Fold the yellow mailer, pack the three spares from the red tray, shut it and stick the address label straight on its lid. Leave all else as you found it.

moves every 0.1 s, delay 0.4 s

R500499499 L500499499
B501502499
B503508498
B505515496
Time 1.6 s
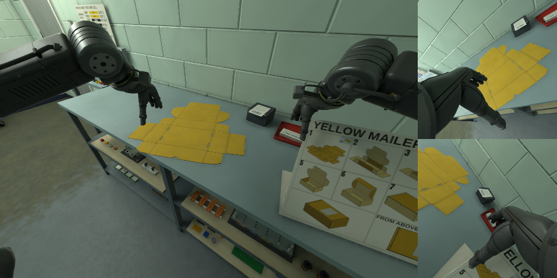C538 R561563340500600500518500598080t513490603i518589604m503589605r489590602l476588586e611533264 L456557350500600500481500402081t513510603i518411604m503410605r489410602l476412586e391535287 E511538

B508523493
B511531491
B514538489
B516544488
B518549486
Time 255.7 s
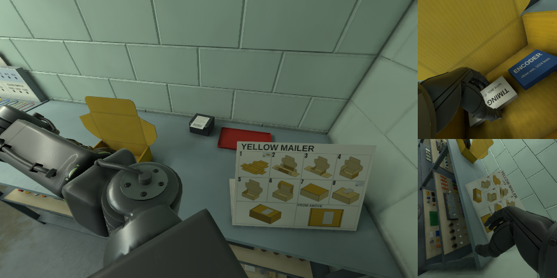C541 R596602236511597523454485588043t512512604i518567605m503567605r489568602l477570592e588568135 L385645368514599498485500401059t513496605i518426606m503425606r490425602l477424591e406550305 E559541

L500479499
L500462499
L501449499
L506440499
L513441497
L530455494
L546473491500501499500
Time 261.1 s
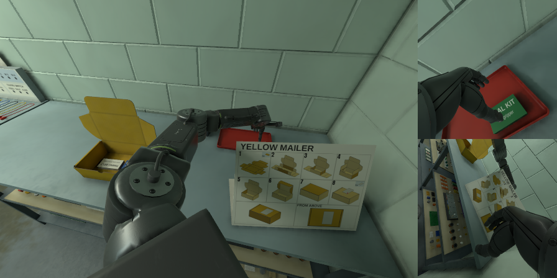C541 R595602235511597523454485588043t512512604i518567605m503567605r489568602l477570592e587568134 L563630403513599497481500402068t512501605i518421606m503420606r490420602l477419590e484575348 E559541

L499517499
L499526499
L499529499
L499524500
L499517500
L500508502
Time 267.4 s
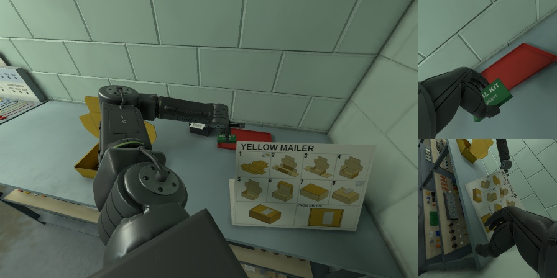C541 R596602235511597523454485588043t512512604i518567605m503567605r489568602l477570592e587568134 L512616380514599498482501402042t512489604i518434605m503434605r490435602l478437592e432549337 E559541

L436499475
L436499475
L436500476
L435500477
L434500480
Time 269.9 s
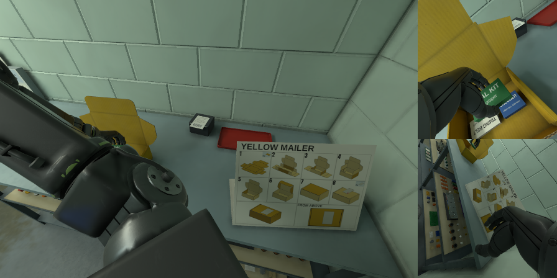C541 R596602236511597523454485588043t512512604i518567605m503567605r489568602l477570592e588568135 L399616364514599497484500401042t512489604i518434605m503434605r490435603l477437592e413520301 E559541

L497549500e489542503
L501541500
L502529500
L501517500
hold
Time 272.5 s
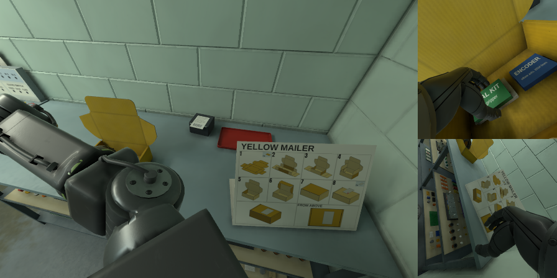C541 R596602236511597523454485588043t512512604i518567605m503567605r489568602l477570592e588568135 L385641366513599497484500401055t512494604i518427605m503427605r489427602l477428592e407545306 E559541

L500461499
L503450498
L512445497501503499500
L525450495502507499500t500499500i500501500r500501500l500498500
L541465491503511499500m500501500
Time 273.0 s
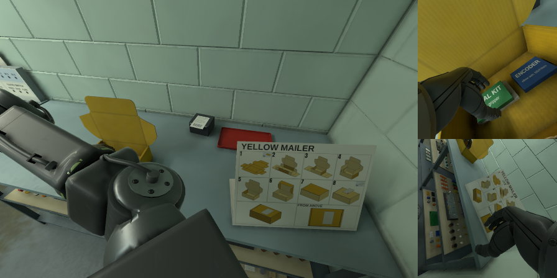C541 R596602235512597523454485588043t512512604i518567605m503567605r489568602l477570592e588568134 L385635366513599497485500401055t512494604i518427605m503427605r489427602l477428592e408539306 E559541

L554481488504515498500m501500500l500499500
L562492486504517498500t500495500i500503500m500502500
L564496486504518498500t500499500i500501500m500500501r500501500l500501500
L564498486504517499500t500495500i500503500m500502500
L564498486504517499500t500501500i500500501r500501500l500501500
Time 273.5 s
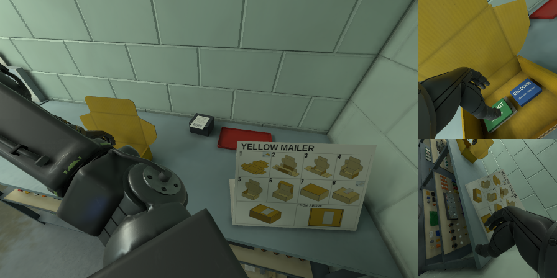C541 R596602236511597523454485588043t512512604i518567605m503567605r489568602l477570592e588568135 L399616363513599499472503404053t512494604i518428605m504428605r489428602l477426592e411522300 E559541

L565498486504518499500t500501500i500499500
L565498487504519498500t500501500i500499500m500501500r500501500l500501500
L565497489504520498500
L565497492505520498500r500502500l500501500
L564496496505521498500t500495500i500502500m500501500r500501500
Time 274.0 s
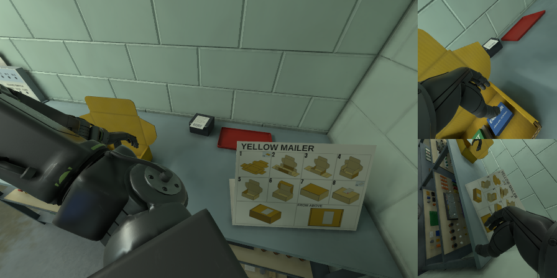C541 R596602236511597523454485588043t512512604i518567605m503567605r489568602l477570592e588568135 L427615358514599502448509415049t512491605i518430606m504430605r489429602l477427592e412517293 E559541

L561495500505522498500t500499500r500501500l500501500
L557495504505523499500t500495500i500503500m500502500
L555495507506523499500t500501500i500501500r500501500l500501500
L552495509506523498500t500501500m500501500
L549494510506522498500t500501500r500501500
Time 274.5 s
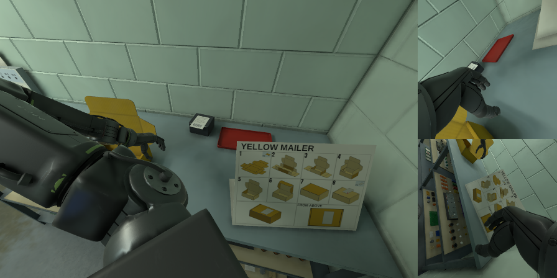C541 R596602236511597523454485588043t512512604i518567605m503567605r489568602l477570592e588568135 L454614356516599504425515435046t512489605i518431606m504431605r490430602l477429592e412517296 E559541

L542494510505519498500r500501500
L534495508504516499500i500501500
L520497505
hold
L502499500
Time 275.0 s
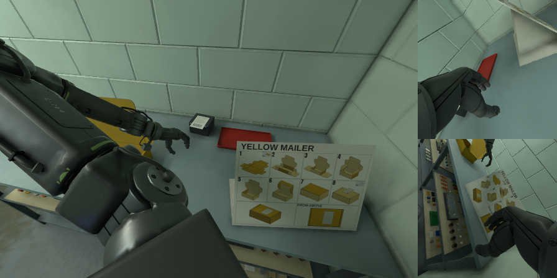C541 R596602235511597523454485588043t512512604i518567605m503567605r489568602l477570592e588568135 L473612360519598506410520462045t512489605i518432606m504432605r490431602l477430592e417519308 E559541

hold
hold
L499499499
R500495499e500496500 L499495499e497498499
R500487499e500488500 L499487499e497490499
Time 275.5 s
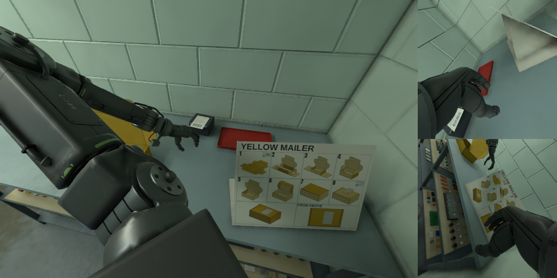C541 R596602236511597523454485588043t512512604i518567605m503567605r489568602l477570592e588568135 L479611361520598506407521470044t512489605i518433606m504432605r490432602l477430592e419520312 E559541

R500478499e500479500 L499477499e498480499
R499470499e501473500 L499470499e501472499
R499467499e501472500 L500467499e502469498
R499469499e501473500 L500469499e502471499
R500473499e500474500 L500473499e500474500
R500475499e500474500 L499475499e499476501
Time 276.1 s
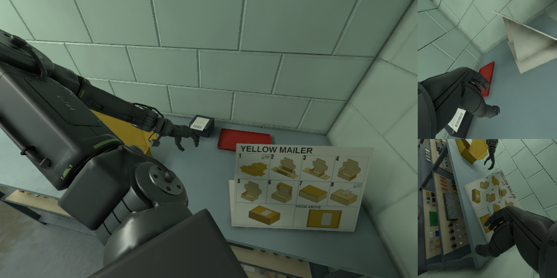C541 R596602235511597523454485588043t512512604i518567605m503567605r489568602l477570592e588567135 L479611361520598506407521469044t512489605i518433606m504432605r490432602l477430592e418519311 E559541

R500478500e500474500 L499478499e499478503
R499485500e500480500 L499485499e499484503
hold
R499498499
hold
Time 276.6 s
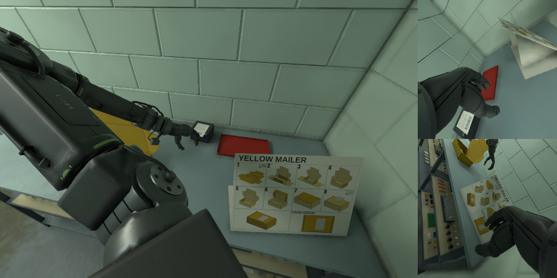C541 R596601235511597523454485588043t512512604i518567605m503567605r489568602l477570592e588567135 L479610361520598506407521469044t512489605i518433606m504432605r490432602l477430592e418518311 E559541

hold
B499501501
B496504508
B491510521
B484517535
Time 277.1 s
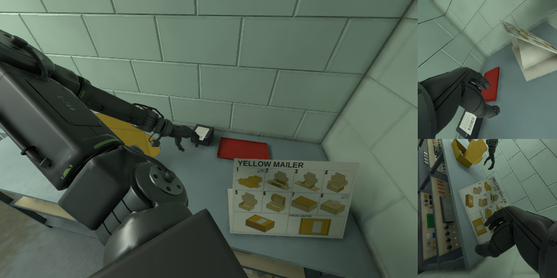C541 R596602236511597523454485588043t512512604i518567605m503567605r489568602l477570592e588568135 L479611361520598506407521469044t512489605i518433606m504432605r490432602l477430592e418520312 E559541

B477523548
B471529558
L496500501 B467532567
B464535573
B462536576
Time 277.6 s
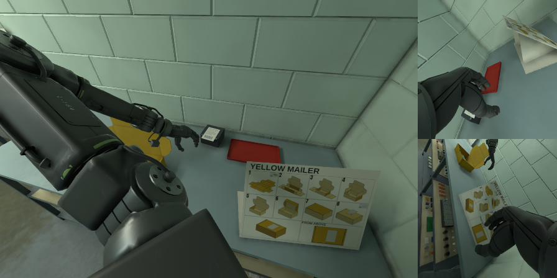C541 R595603236511597523454484588043t512512604i518567605m503567605r489568602l477570592e586568135 L478611361519598507407520469044t512489605i518433606m504432605r490432602l477430592e416520312 E559541

B462536575
B464534572
B467531567
B472528559
B477523548
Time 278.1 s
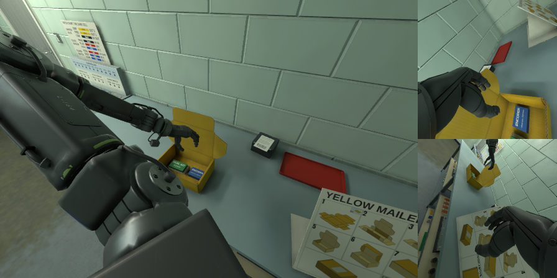C541 R596602235511597523454485588043t512512604i518567605m503567605r489568602l477570592e588568134 L478611361520598506407521469044t512489605i518433606m504432605r490432602l477430592e418520311 E559541

B483517535
B490510521
B496505510
B499507510
B499514521
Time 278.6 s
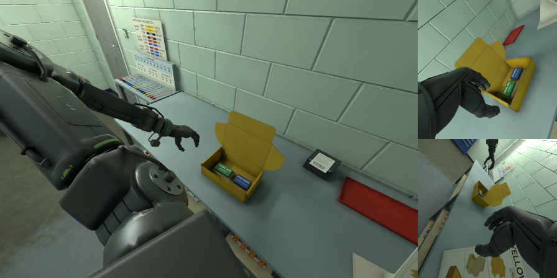C541 R597602235512597523454485588043t512512604i518567605m503567605r489568602l477570592e589568133 L479611361520598506407521469044t512489605i518433606m504432605r490432602l477430592e421520311 E559541

B498524536
B496533549
B494540559
B493545567
B493549573
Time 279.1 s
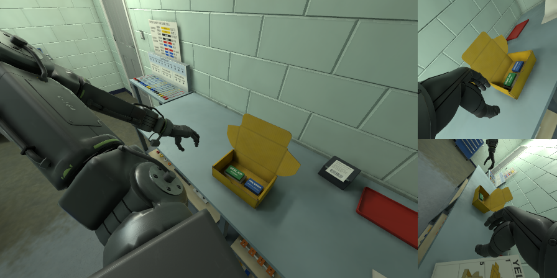C541 R595603236511597523454484588043t512511604i518567605m503567605r489568602l477570592e586568136 L478610362519598507407520470044t512489605i518433606m504432605r490432602l477430592e416520314 E559541

B492550576
B492550575
B493548572
B494544566
B494538557
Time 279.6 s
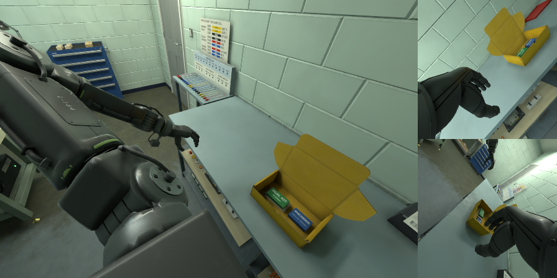C541 R596602235511597523454485588043t512512604i518567605m503567605r489568602l477570592e586568129 L478611361520598506407521469044t512489605i518433606m504432605r490432602l477430592e422520311 E559541

B496531546
B497522534
B498513520
hold
hold
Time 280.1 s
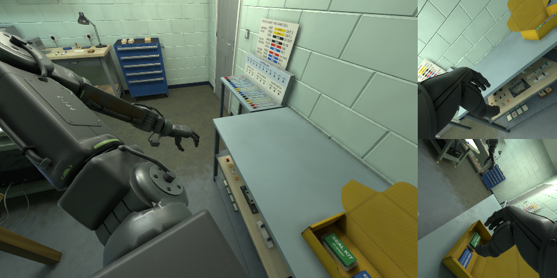C541 R596602235512597522454485588043t512512604i518567605m503567605r489568602l477570592e588568133 L479611361520598506407521469044t512489605i518433606m504432605r490432602l477430592e419520310 E559541

hold
hold
hold
hold
hold
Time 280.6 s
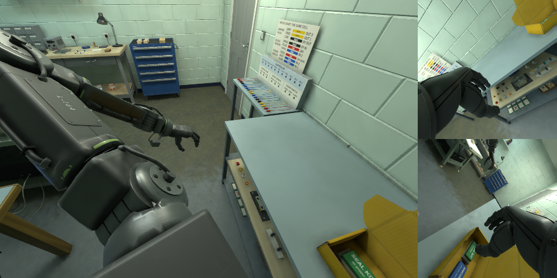C541 R596602235511597523454485588043t512511604i518567605m503567605r489568602l477570592e587568135 L479611361520598507407521470044t512489605i518433606m504432605r490432602l477430592e418520312 E559541

hold
hold
E489501
E466503
E434507
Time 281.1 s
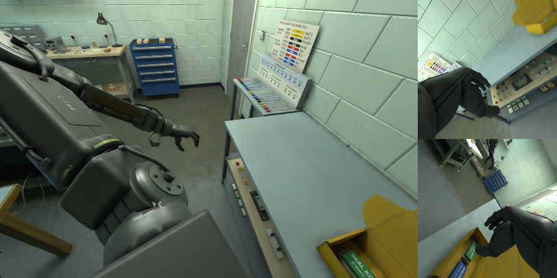C541 R596602236511597523454485588043t512511604i518567605m503567605r489568602l477570592e588568135 L479611361520598506407521469044t512489605i518433606m504432605r490432602l477430592e418520312 E559541

E401510
E374513
E355515
E346515
E349515
